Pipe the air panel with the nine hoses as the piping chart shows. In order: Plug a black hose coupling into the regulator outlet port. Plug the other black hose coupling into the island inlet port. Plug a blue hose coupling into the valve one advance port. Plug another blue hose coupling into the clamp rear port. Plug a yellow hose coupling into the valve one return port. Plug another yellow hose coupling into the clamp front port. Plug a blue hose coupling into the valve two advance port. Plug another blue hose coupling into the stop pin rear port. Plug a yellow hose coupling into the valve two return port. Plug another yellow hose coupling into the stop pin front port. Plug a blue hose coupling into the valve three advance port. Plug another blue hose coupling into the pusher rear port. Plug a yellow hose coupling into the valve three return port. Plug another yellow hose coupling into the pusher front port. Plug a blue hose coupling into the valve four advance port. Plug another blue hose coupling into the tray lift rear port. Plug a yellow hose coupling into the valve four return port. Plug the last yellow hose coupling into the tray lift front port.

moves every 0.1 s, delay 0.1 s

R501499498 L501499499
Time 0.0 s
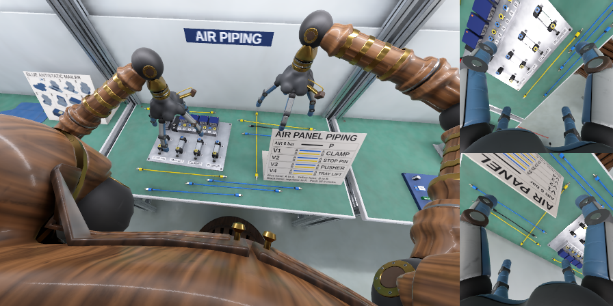C560 R559622374500600500403500524196t500390679i609500679m500609679r391500679e640565310 L443636357500600500597500476195t500610679i610500679m500390679r390500679e360607311

R501499499 Li503500499r497500499
Li513500495r487500495
Li523500489r477500489
Li529500483r471500483
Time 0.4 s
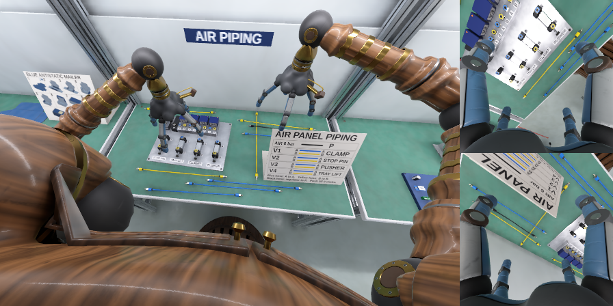C560 R559622374500600500403500524196t500390679i609500679m500609679r391500679e640565310 L443636357500600500597500476195t500610679i622500674m500390679r378500674e360607311

Li523500484r477500484
Li513500490r487500490
Li506500495r494500495
hold
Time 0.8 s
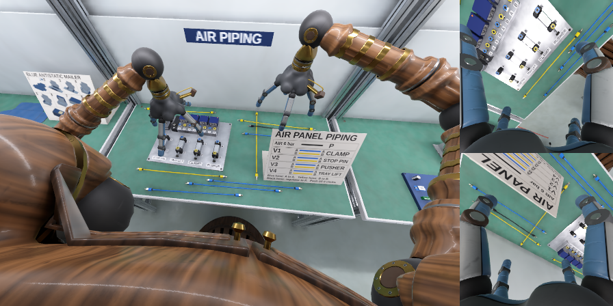C560 R559622374500600500403500524196t500390679i609500679m500609679r391500679e640565310 L443636357500600500597500476195t500610679i643500661m500390679r357500661e360607311

hold
R501496498 L501496498
R501489498e499492501 L501489498e501490502
R501482498e499483501 L500481498e501482501
R501478498e499479501 L500477498e501478502
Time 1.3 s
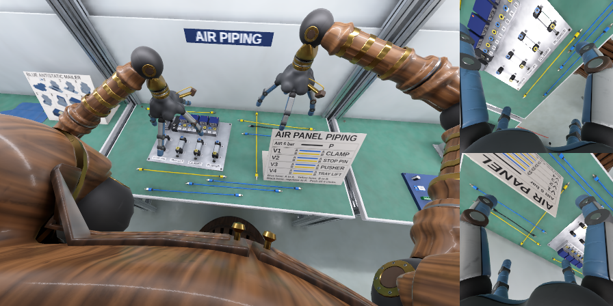C560 R559621374500600500403500524196t500390679i609500679m500609679r391500679e640564310 L443635357500600500597500476195t500610679i644500659m500390679r356500659e360607311

R501479498e498481501 L501479498e501480503
R501483499e498484501 L501484499e502483501
R500492499e499492501 L501492499
L501498499
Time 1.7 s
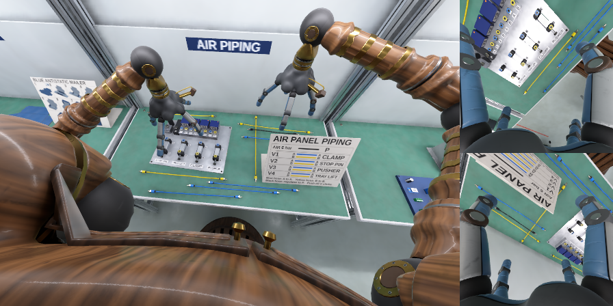C560 R559622374500600500403500524196t500390679i609500679m500609679r391500679e640565310 L443636357500600500597500476195t500610679i644500659m500390679r356500659e360607310

hold
hold
hold
hold
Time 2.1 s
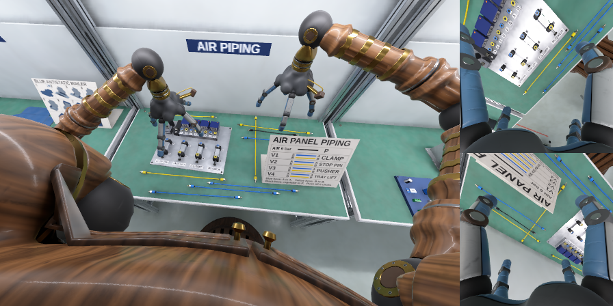C560 R559622374500600500403500524196t500390679i609500679m500609679r391500679e640565310 L443636357500600500597500476195t500610679i644500659m500390679r356500659e360607310

hold
L500500498
L500501498
L500502497499499499500
L500503497
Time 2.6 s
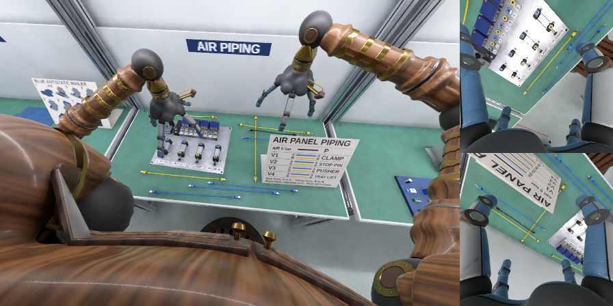C560 R559622374500600500403500524196t500390679i609500679m500609679r391500679e640565310 L443637356501600499597499477195t500610679i644500659m500390679r356500659e360608309

L499504496498499499500
L499505495498499498500
L499506495498499498500
L498507494498499498500
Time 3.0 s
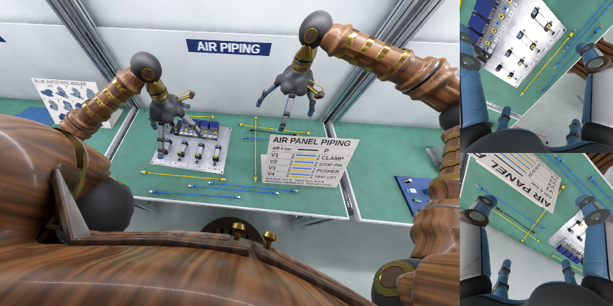C560 R559622374500600500403500524196t500390679i609500679m500609679r391500679e640565310 L442640355503600496597496478195t500610679i644500659m500390679r356500659e359611307

L498508494497499498500
L499509493497498497500
L499510493497498497500
L499511492497498497500
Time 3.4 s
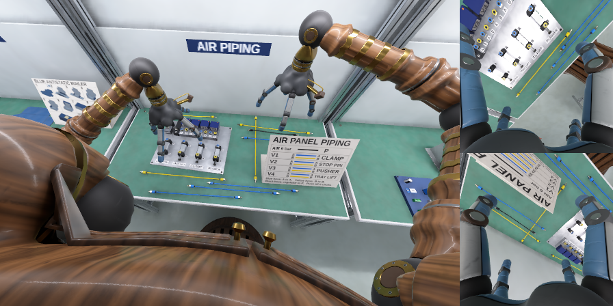C560 R559622374500600500403500524196t500390679i609500679m500609679r391500679e640565310 L441644353508599492598491481195t500610679i644500659m500390679r356500659e359615301

L499512492496498496500
L499512491496498496500
L499512491496497496500
L500513490496497495500
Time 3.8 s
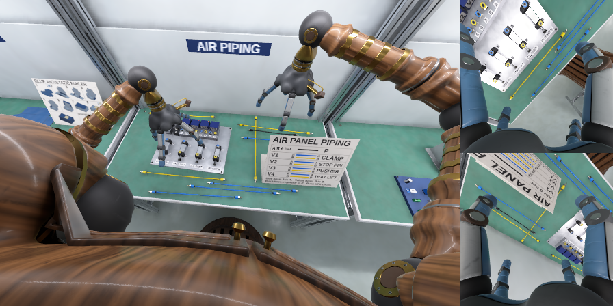C560 R559622374500600500403500524196t500390679i609500679m500609679r391500679e640565310 L441650349514598486598484485195t500610679i644500659m500390679r356500659e359621295

L501514490496497495500
L502514489496497494500
L503514489496497494500e507520482
L503515489495497494500
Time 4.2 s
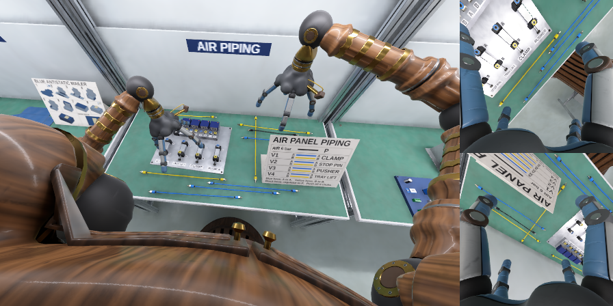C560 R559622374500600500403500524196t500390679i609500679m500609679r391500679e640565310 L442657345524595481596474491195t500610679i644500659m500390679r356500659e361629286

L505515489495497493500
L506514489496497492500
L506514489496497492500
L508514489496496492500e513520480
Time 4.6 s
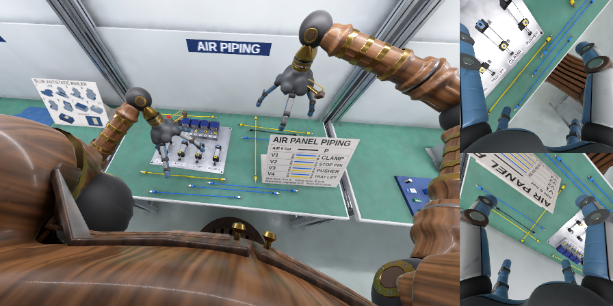C560 R559622374500600500403500524196t500390679i609500679m500609679r391500679e640565310 L444663340536590476592462498195t500610679i644500659m500390679r356500659e365637276

L510514489496496492500e515521480
L511513490497496491500e516520480
L512512491497496491500e517520481
L514511492497496490500e519520482
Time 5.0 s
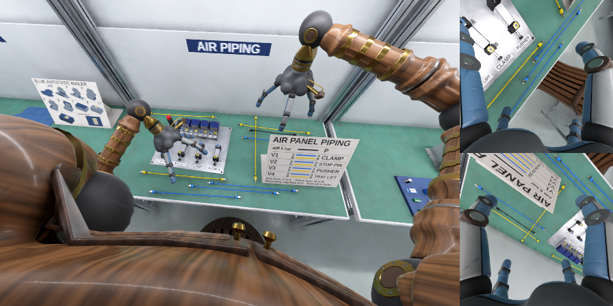C560 R559622374500600500403500524196t500390679i609500679m500609679r391500679e640565310 L450670336550583474586450506195t500610679i644500659m500390679r356500659e372646266

R501499499 L515511493497496490500e520519482
L516510494498496489500e522519483
L518508496498495489500e524519484
L519506498499495489500e526519485
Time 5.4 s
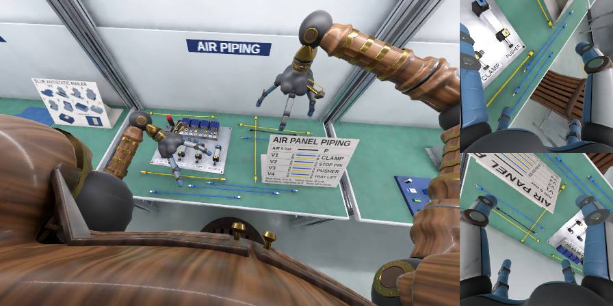C560 R559622375500600500403500524196t500390679i609500679m500609679r391500679e640565310 L457674335565572475576436513195t500610679i644500659m500390679r356500659e382655257

L520505499499495489500e527518487
L521503501500495488500e529518489
L521501504501495488500e531518491
L522499506501495488500e532517493
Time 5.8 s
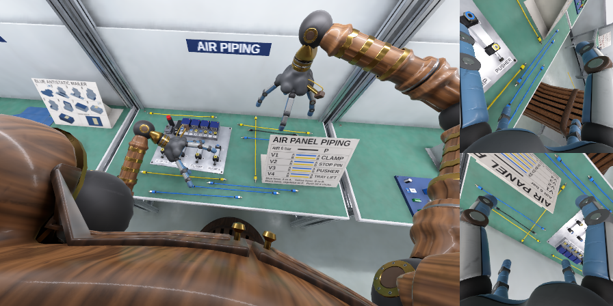C560 R559622375500600500403500524196t500390679i609500679m500609679r391500679e640565310 L467675336579559481562423519195t500610679i644500659m500390679r356500659e394663251

L522497508501495488500e533515495
L522496510502495488500e534514497
L521495512503495489500e534514499
L521493513504496489500e534513501
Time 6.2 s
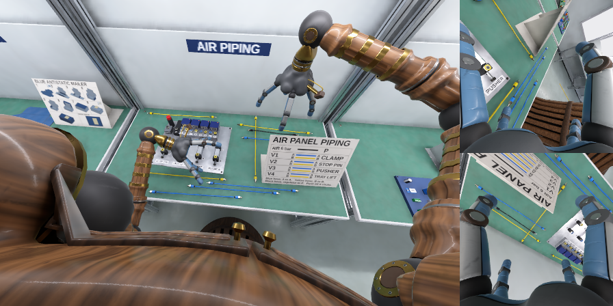C560 R559622375500600500403500524196t500390679i609500679m500609679r391500679e640565310 L475674341588545487547414520195t500610679i644500659m500390679r356500659e405668249

L521492514505496489500e534511503
L520492515506496490500e533510505
L519492516507497492500e532509507
L519491517508498493500e531507509
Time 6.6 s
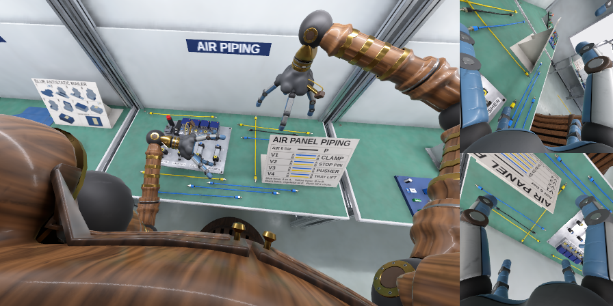C560 R559622375500600500403500524196t500390679i609500679m500609679r391500679e640565310 L485669349595530497530406514195t500610679i644500659m500390679r356500659e422673250

L518491517509498493500e529506510
L517492516510498494500e527505510
L517493516511499495500e526504512
L516492517512499497500e524503514
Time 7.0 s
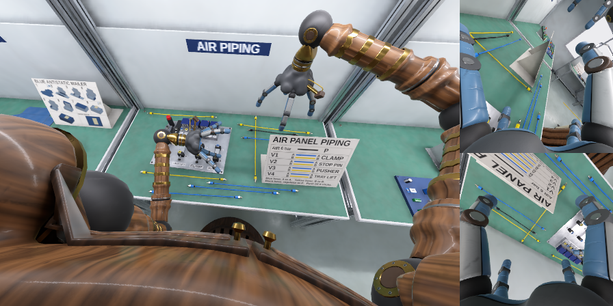C560 R559622375500600500403500524196t500390679i609500679m500609679r391500679e640565310 L493666357598521503521402499195t500610679i644500659m500390679r356500659e434676254

L515491518512499497500e522502515
L515490518513499498500e520501516
L514490519514499499500e518500517
L512488520514499499500
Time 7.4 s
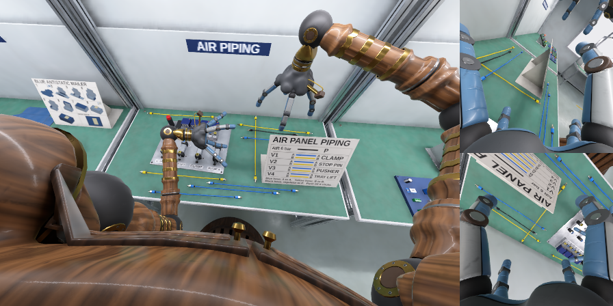C560 R559622375500600500403500524196t500390679i609500679m500609679r391500679e640565310 L500662366598517507518404480195t500610679i644500659m500390679r356500659e442676261

L511487521514499499500
L509487522514499500500
L507486523514499501500
L506485523515499501500e509497524
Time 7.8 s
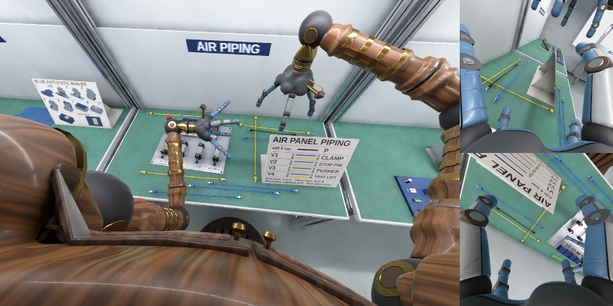C560 R559622374500600500403500524196t500390679i609500679m500609679r391500679e640565310 L504656377598515511518411459195t500610679i644500659m500390679r356500659e448675270

L505484523515499501500e504497524
L502482528518499502500e503495527
L501480530519499504500e503494530
L499482526516499504500e501494527
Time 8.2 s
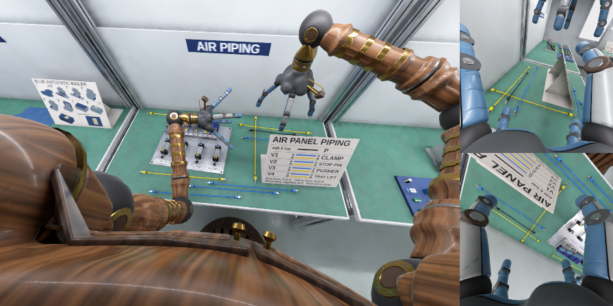C560 R559622374500600500403500524196t500390679i609500679m500609679r391500679e640565310 L505649388598515515521424439195t500610679i644500659m500390679r356500659e450674280

L497484524515499504500e498494524
L496484524516499505500e496493524
L495485523515499505500e495493524
L495486523514499506500e493492524
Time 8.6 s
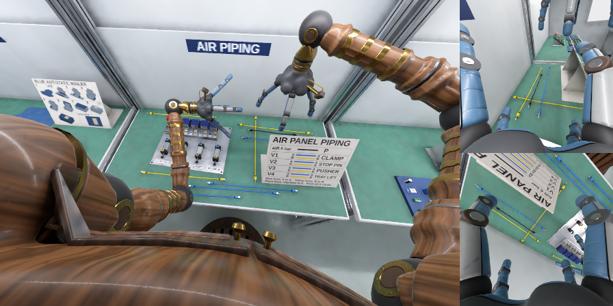C560 R559622374500600500403500524196t500390679i609500679m500609679r391500679e640565310 L504644398597518519526440425195t500610679i644500659m500390679r356500659e448672288

L496486523513500507500e491491525
L499486522512501508500e489490526
L504489520510501508500e488489526
L511492516506502509500e488488525
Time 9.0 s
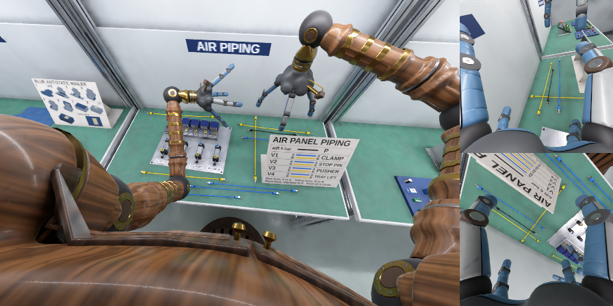C560 R559622374500600500403500524196t500390679i609500679m500609679r391500679e640565310 L503638410594526522531460414195t500610679i644500659m500390679r356500659e443667301

L518496511502503509500e489488525
L523500507499503509500e490488523
L526505504497503509500e491487522
L527508501496503509500e492487521
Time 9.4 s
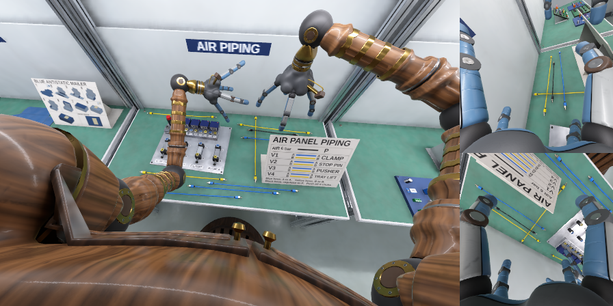C560 R559622374500600500403500524196t500390679i609500679m500609679r391500679e640565310 L513639414591539517532464412195t500610679i644500659m500390679r356500659e438661311

L526510498495503509500e492487520
L524511497495503510500e491486520
L521512497497502511500e491485520
L518511497498503511500e490485520
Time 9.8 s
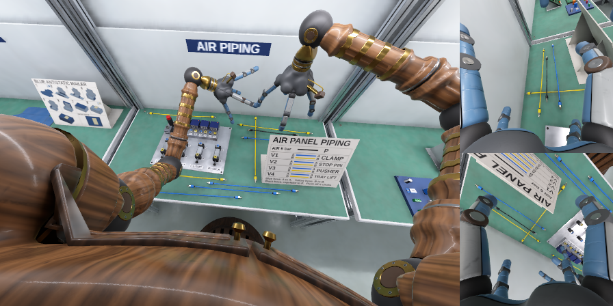C560 R559622374500600500403500524196t500390679i609500679m500609679r391500679e640565310 L522644414585551510533463413195t500610679i644500659m500390679r356500659e435657317

L515509496499504511500e489483522
L512506495502505511500e488481522
L509503494503506511500e487479522
L506501494504507510500e487477522
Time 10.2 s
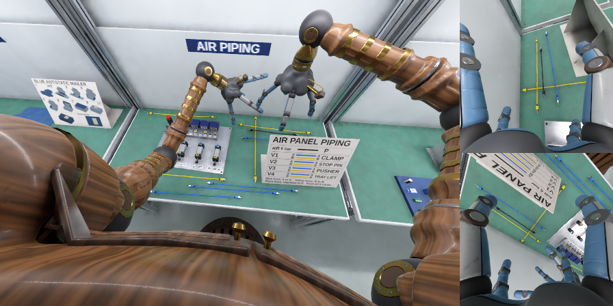C560 R559622374500600500403500524196t500390679i609500679m500609679r391500679e640564309 L529649412575567505533470410195t500610679i644500659m500390679r356500659e429648327

L503500494505507510500e488477522
L501500494505508510500e489477521
L499500494505508509500e489476520
L497499495505508509500e489476519
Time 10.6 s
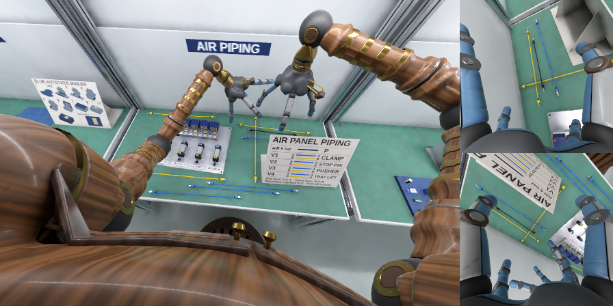C560 R559622374500600500403500524196t500390679i609500679m500609679r391500679e640565309 L529650410564577502526481405195t500610679i644500659m500390679r356500659e422639335

L496500494504508509500e490476518
L494502495504507509500e491477516
L492503496504507509500e491477515
L491503495503507509500e491477514
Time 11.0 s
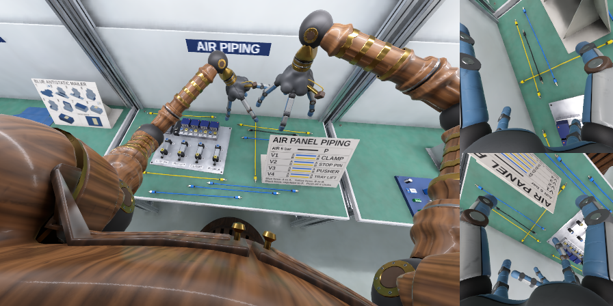C560 R559622374500600500403500524196t500390679i609500679m500609679r391500679e640565309 L527651408554584501518490402195t500610679i644500659m500390679r356500659e418632340

L490503495503506509500e492478513
L488504496503506509500e492478512
L487506496502506509500e492479511
L486506497502505508500e493480510
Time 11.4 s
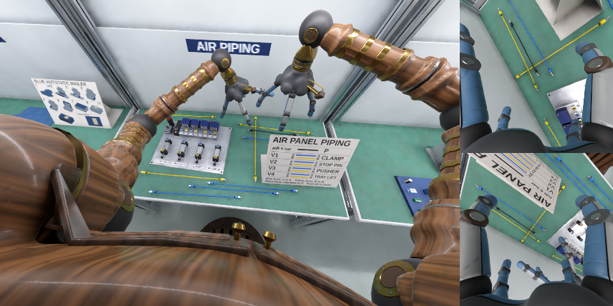C560 R559622374500600500403500524196t500390679i609500679m500609679r391500679e640565309 L521654406541591501508497400195t500610679i644500659m500390679r356500659e412620346

L485506497502505508500e493480509
L484505497501505508500e494480508
L484505498501504508500e495481508
L484505498501503508500e496483507
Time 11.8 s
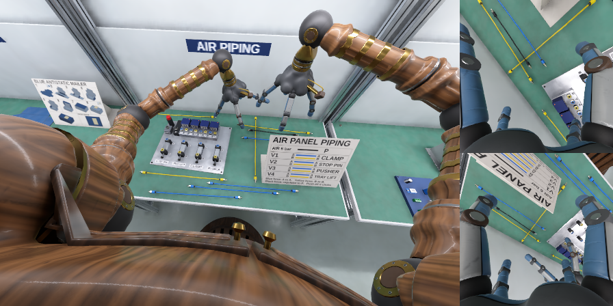C560 R559622374500600500403500524196t500390679i609500679m500609679r391500679e640565309 L514657405529596500502500400195t500610679i644500659m500390679r356500659e408612349

L484505498501503507500e496484506
L484505499501503507500e496483506
L484505498500503507500e497484506
L484504498500503506500e497486505
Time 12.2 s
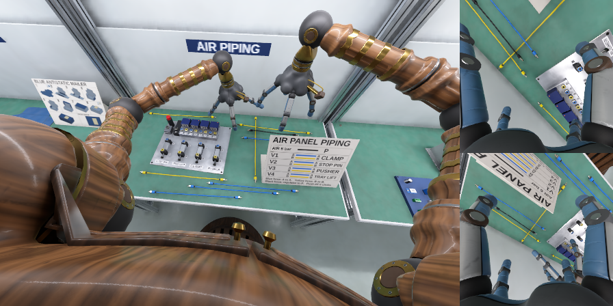C560 R559622374500600500403500524196t500390679i609500679m500609679r391500679e640565309 L506660405519598500497501400195t500610679i644500659m500390679r356500659e404605350

L485504499500503506500e497487504
L485504499500502506500e498487504
L485503499500502506500e498488504
L486502498500502505500e498490503
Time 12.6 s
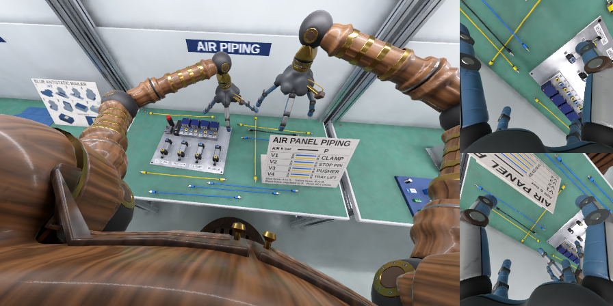C560 R559622374500600500403500524196t500390679i609500679m500609679r391500679e640565309 L499662405510599500493501400195t500610679i644500659m500390679r356500659e402600352

L488502498500501504500e499491503
L489502499500501504500e500491503
L490502499500501504500e502493503
L490501499500501503500e500493502
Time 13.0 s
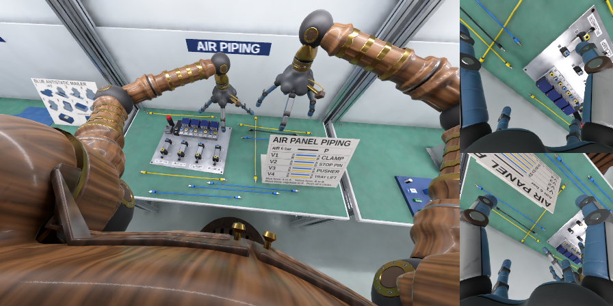C560 R559621374500600500403500524196t500390679i609500679m500609679r391500679e640565309 L494663405505600500491500400195t500610679i644500659m500390679r356500659e400597352

L492501499500501503500e500494502
L493500499e502497502
L495500499500500502500e502497502
L496500499
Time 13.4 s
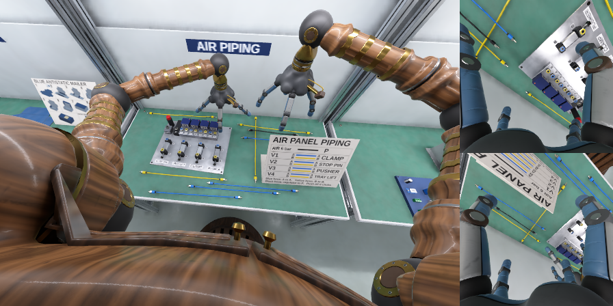C560 R559622374500600500403500524196t500390679i609500679m500609679r391500679e640564309 L490664405501600500490500400195t500610679i644500659m500390679r356500659e399593352

L498500498500500501500
hold
L499499499
hold
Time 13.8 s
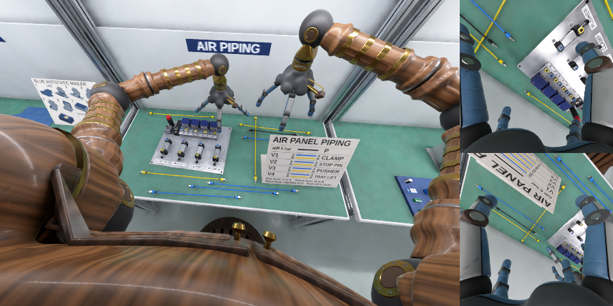C560 R559621374500600500403500524196t500390679i609500679m500609679r391500679e640564309 L489664405500600500490500400195t500610679i644500659m500390679r356500659e399593352

L500499499
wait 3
L500498498
hold
hold
L501499498
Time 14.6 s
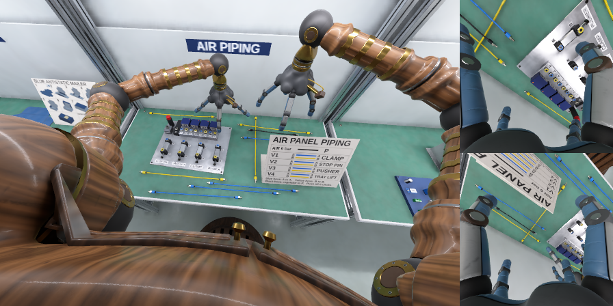C560 R559621374500600500403500524196t500390679i609500679m500609679r391500679e640564309 L489664405500600500490500400195t500610679i644500659m500390679r356500659e399593352

hold
Rt500501500i499500500m500499500r501500500 Lt500499500m500501500
R498500497502499500500t500507500i494500500m500494500r506500500 L504502500t500493500m500507500
R494502496504497501500t500512500i488500500m500488500r512500500 L511506502t500488500m500512500
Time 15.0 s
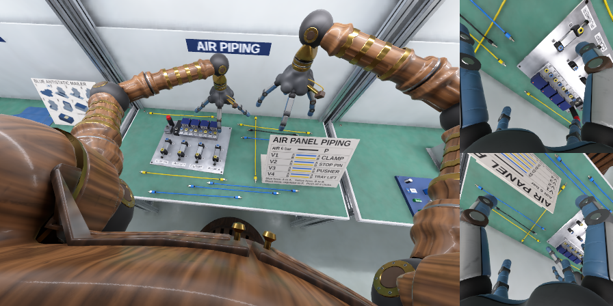C560 R559621374500600500403500524196t500391679i609500679m500609679r391500679e640564309 L490664404500600500490500400195t500609679i644500659m500391679r356500659e399593352

R489504494505495501500t500511500i489500500m500489500r511500500 L519512504t500489500m500511500
R485506492507493501500t500508500i489500500m500489500r511500500 L526516506501501501500t500492500m500511500
R480509491510490502500t500505500i489500500m500489500r511500500 L534521508t500494500m500511500e536506511
R477510489512488502500t500505500i489500500m500489500r511500500 L541525509t500495500m500511500e544507512
